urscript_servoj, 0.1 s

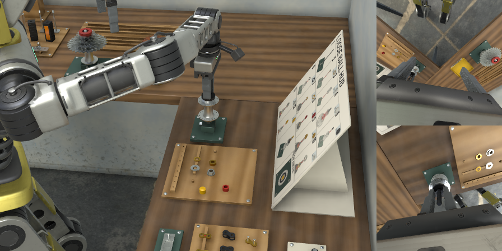R joints 101 4 -110 60 -71 79 87, 534 -14 123, 1 0 -100, -58 -81 -1, 22. L joints 131 39 -94 114 128 -96 76, 316 121 324, 0 0 -100, 0 100 0, 110. Torso joints 434. Base. Camera 1 -1300 1046, 28 75 -60, 93 -36 -3
servoj([1.7577, 0.0709, -1.9279, 1.0391, -1.2332, 1.3754, 1.5263]) # right
rq_move(205) # right
servoj([2.2807, 0.6810, -1.6475, 1.9947, 2.2266, -1.6825, 1.3302]) # left
rq_move(0) # left
set_torso([0.434])
set_base([0.000, 0.000, 0.0000])

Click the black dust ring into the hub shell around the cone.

servoj([1.7422, 0.0666, -1.9346, 1.0329, -1.2353, 1.3687, 1.5212]) # right
servoj([2.2798, 0.6786, -1.6477, 1.9841, 2.2272, -1.6874, 1.3237]) # left
set_torso([0.433])
set_base([0.000, 0.000, 0.0004])
